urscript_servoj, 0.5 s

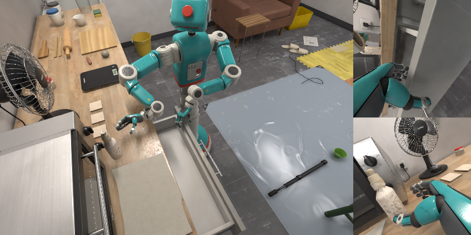R joints 108 74 -124 104 6 -107 -163, 357 -441 987, 74 -67 -10, -66 -74 9, 51, tips 10 1 82, 14 61 83, 3 61 83, -8 61 80, -18 62 71. L joints 79 -3 -91 87 48 -52 0, 328 -170 851, 41 0 -91, 0 100 0, 51, tips 10 0 82, 14 -61 83, 3 -61 83, -8 -62 80, -19 -63 71. Torso joints 307. Camera 857 -378 1588, -61 19 -77, 37 93 -6
servoj([1.8877, 1.2896, -2.1629, 1.8166, 0.1098, -1.8657, -2.8492]) # right
rq_move(51) # right
set_thumb([0.010, 0.001, 0.082]) # right
set_index([0.014, 0.061, 0.083]) # right
set_middle([0.003, 0.061, 0.083]) # right
set_ring([-0.008, 0.061, 0.080]) # right
set_little([-0.018, 0.062, 0.071]) # right
servoj([1.3746, -0.0566, -1.5814, 1.5106, 0.8416, -0.9104, 0.0060]) # left
rq_move(50) # left
set_thumb([0.010, 0.000, 0.082]) # left
set_index([0.014, -0.061, 0.083]) # left
set_middle([0.003, -0.061, 0.083]) # left
set_ring([-0.008, -0.062, 0.080]) # left
set_little([-0.019, -0.063, 0.071]) # left
set_torso([0.307])

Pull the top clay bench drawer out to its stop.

rq_move(49) # right
set_thumb([0.010, 0.000, 0.081]) # right
set_middle([0.003, 0.062, 0.083]) # right
rq_move(123) # left
set_thumb([0.010, -0.010, 0.082]) # left
set_index([0.014, -0.054, 0.083]) # left
set_middle([0.003, -0.051, 0.083]) # left
set_ring([-0.008, -0.052, 0.080]) # left
set_little([-0.019, -0.050, 0.072]) # left
